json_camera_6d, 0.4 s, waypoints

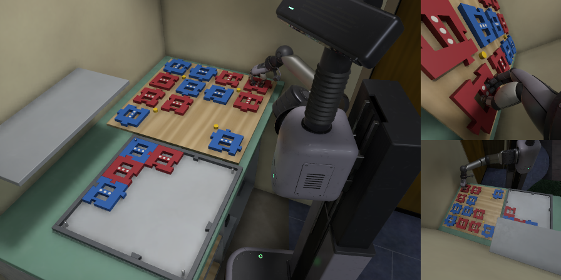R 206 -246 1435, 7 59 80, -92 -27 28, 12, tips 12 27 104, 20 51 105, 5 51 105, -8 34 54. Base. Camera 1655, 0 -73 -69
{"arm": {"position": [0.206, -0.246, 1.435], "rotation": [-0.378, 0.761, -0.528, -0.923, -0.266, 0.278], "gripper": 0.012, "thumb": [0.012, 0.027, 0.104], "index": [0.020, 0.051, 0.105], "middle": [0.005, 0.051, 0.105], "ring": [-0.008, 0.034, 0.054]}, "base": [0.000, 0.000, 0.000]}

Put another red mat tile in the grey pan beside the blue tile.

{"arm": {"position": [0.205, -0.251, 1.430], "rotation": [-0.377, 0.760, -0.529, -0.924, -0.263, 0.279], "gripper": 0.000, "thumb": [0.014, 0.043, 0.099], "index": [0.019, 0.043, 0.103], "middle": [0.005, 0.044, 0.102], "ring": [-0.008, 0.034, 0.050]}, "base": [0.000, 0.000, 0.000]}
